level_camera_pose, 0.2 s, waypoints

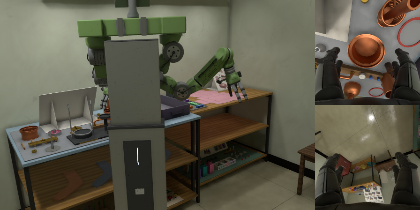R 448 390 1554, 34 94 3, -8 0 100, 126, tips 18 -74 147, 18 74 147, -18 74 147, -18 -74 147. L -388 563 2103, 0 100 0, 65 0 76, 126, tips 18 74 147, 18 -74 147, -18 -74 147, -18 74 147. Base. Camera 1454, -1 26 96, 100 4 0
R612597639534594503492500600126t500500500i500500500m500500500r500500500 L403641776500600500565500576126t500500500i500500500m500500500r500500500 B500500500

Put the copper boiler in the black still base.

L403645774
